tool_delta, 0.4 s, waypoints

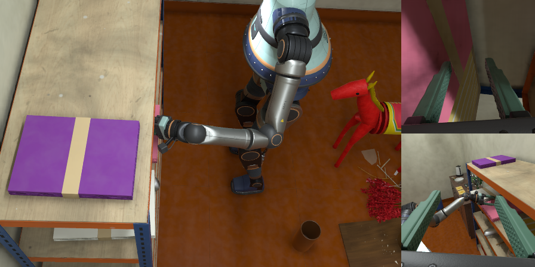R 184 932 1359, -27 7 -96, -93 22 28, 80. L -138 1309 844, -91 27 32, -25 -96 9, 49. Camera 1390, 6 85 53, 100 -7 0

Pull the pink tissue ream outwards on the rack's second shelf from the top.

R500500500 L500492502
